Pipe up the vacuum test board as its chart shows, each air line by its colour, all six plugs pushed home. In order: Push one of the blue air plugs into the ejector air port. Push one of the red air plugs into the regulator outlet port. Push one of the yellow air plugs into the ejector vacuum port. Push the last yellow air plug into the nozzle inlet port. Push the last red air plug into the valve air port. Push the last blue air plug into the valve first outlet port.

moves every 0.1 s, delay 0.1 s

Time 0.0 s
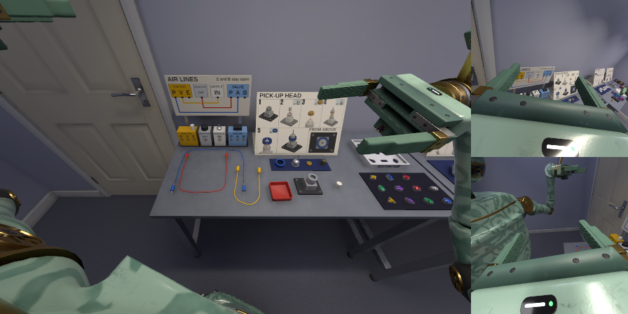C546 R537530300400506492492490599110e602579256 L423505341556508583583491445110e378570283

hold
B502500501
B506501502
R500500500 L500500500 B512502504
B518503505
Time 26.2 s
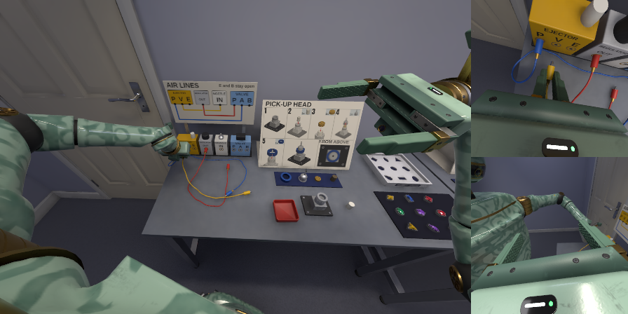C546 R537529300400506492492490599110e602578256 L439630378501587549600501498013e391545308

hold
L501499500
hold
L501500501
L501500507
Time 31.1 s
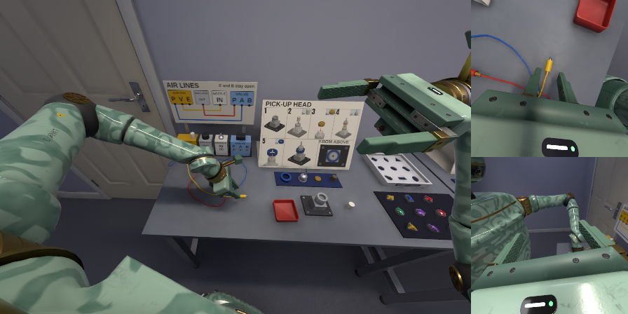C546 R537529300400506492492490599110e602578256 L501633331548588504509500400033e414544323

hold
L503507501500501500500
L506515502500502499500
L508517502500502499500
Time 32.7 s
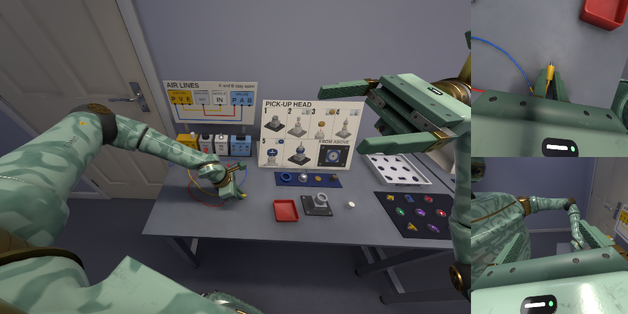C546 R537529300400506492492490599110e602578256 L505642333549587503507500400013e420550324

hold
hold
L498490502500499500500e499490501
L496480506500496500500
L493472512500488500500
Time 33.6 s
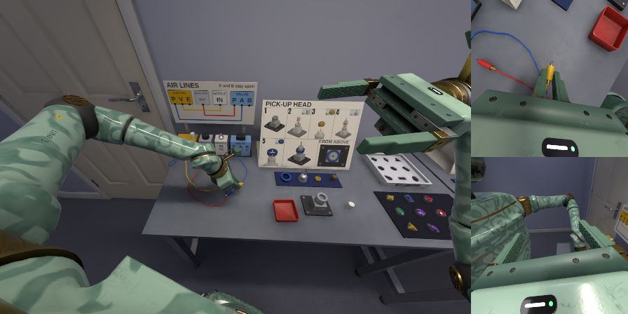C546 R537529300400506492492490599110e602578256 L500629339547587516533500406013e412545322

L482492526500472500500e492501496
L480496527501472499500e495502497
L480499527501473500500
L480502527501473500500
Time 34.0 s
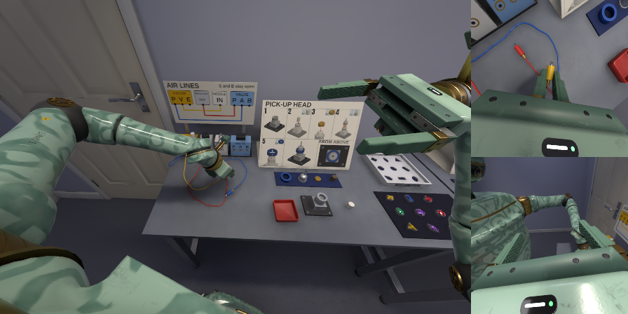C546 R537530300400506492492490599110e602579256 L493626351537587534568500426013e408546320

L482503528501472500500
L483504529501472500500
L485504529501473500500
L488505531501473500500e519504508
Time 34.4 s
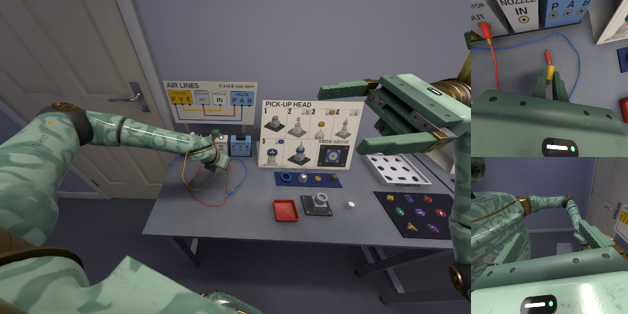C546 R537530300400506492492490599110e602579256 L485627362521586546591500459013e410549320

L491506531500475501500
L495506528500483501500
L498506522500492500500
L499503512501497500500
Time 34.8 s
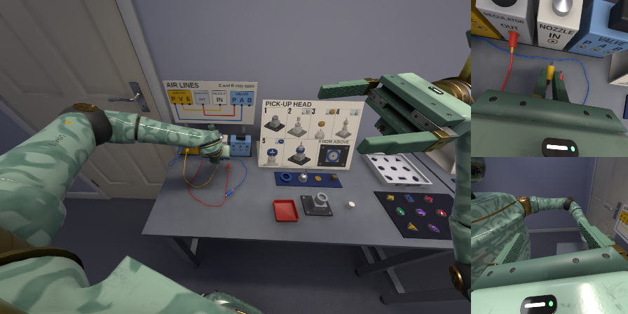C546 R537529300400506492492490599110e602578256 L480629375504586551600500492013e417550323

L500500504
hold
hold
L501500507
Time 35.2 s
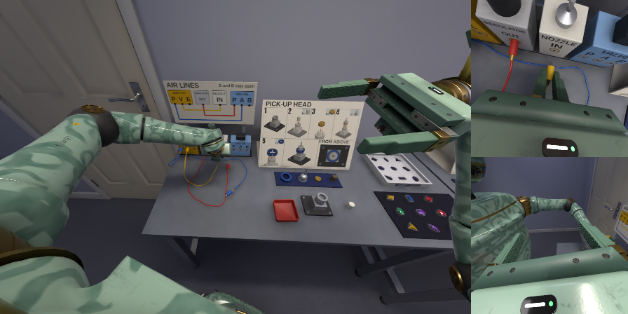C546 R537529300400506492492490599110e602578256 L480630378502586551600500495013e419552324

L501501514501500500500
L501501514
L501500511
L501499510501500500500
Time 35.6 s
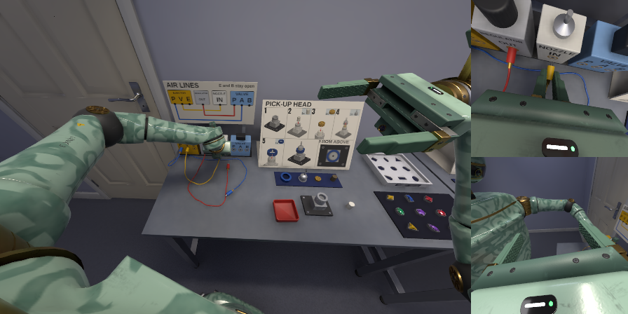C546 R537529300400506492492490599110e602578256 L481631383502585552600501495013e421552324

L501499510
L501499511
L501499512501500499500
L501499511
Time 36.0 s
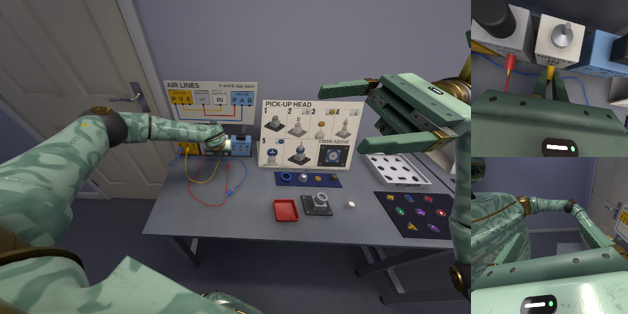C546 R537529300400506492492490599110e602578257 L481631386502586551600501495013e423553325

L501499508
hold
hold
L501499503
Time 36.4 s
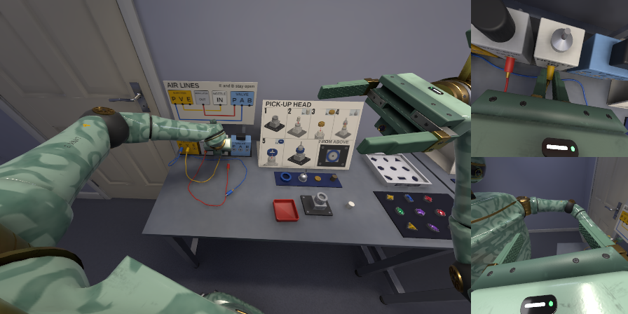C546 R537529300400506492492490599110e602579257 L481631387502586551600500495013e424553325

L501499500
L501499498
L501498498
L501498497
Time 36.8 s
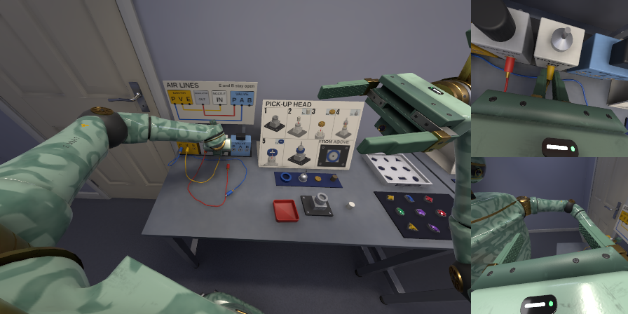C546 R537529300400506492492490599110e602578256 L481631386502585552600500495013e423553324

hold
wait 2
L500499499500500500500
hold
hold
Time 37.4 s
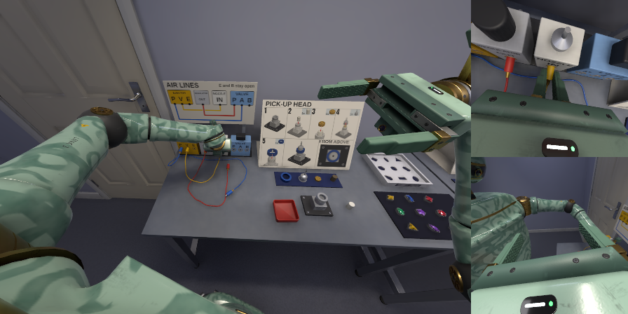C546 R537529300400506492492490599110e602578256 L481631386502585553600500495013e423553324

hold
L500499500
hold
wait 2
L500499499500500500512
